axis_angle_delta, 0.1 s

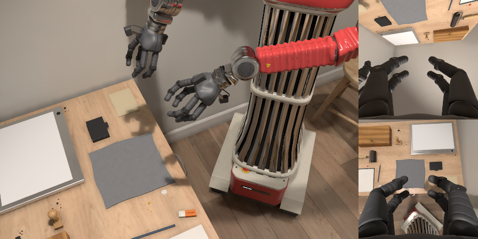R 460 -438 1023, 35 -36 -87, -72 -70 0, 41, tips 18 -29 147, 18 29 147, -18 29 147, -18 -29 147. L 584 -262 1026, 40 -72 -57, 87 49 -1, 42, tips 18 29 147, 18 -29 146, -18 -29 146, -18 29 146. Camera 1215 30 1793, -59 -26 -76, -35 93 -4

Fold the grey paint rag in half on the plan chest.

right position: 0.0 0.0 -2.4; gripper: 4.2; thumb: 0.0 0.0 0.0; index: 0.0 0.0 0.0; middle: 0.0 0.0 0.0; ring: 0.0 0.0 0.0
left position: 0.0 0.0 -2.4; rotation: -0.71 -0.68 0.18 0.1; gripper: 4.2; thumb: 0.0 0.1 0.0; index: 0.0 0.0 0.0; middle: 0.0 0.0 0.0; ring: 0.0 0.0 0.0
